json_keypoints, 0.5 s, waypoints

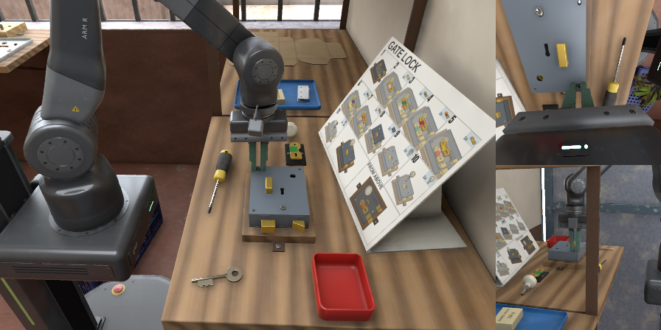R 426 64 72, 0 0 -100, -100 -5 0, 9. Camera 436 -558 537, -4 80 -60, 100 4 -1
{"arm": {"points": [425.5, 63.5, 192.1, 440.2, 64.7, 72.2, 411.1, 63.2, 72.1]}}

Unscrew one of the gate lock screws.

{"arm": {"points": [425.9, 63.3, 191.7, 429.0, 73.1, 71.7, 422.4, 53.9, 71.7]}}
